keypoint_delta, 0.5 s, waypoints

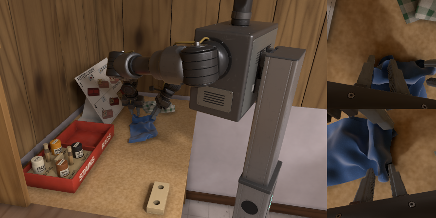R -37 645 1298, -47 88 -9, -18 0 98, 25. L -137 636 1311, 7 91 40, 98 0 -17, 25. Base. Camera 683, 1 42 91, 100 -3 0

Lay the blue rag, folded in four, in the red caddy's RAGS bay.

R512453495503500496501500505 L508426474503501508456502486 B500500500
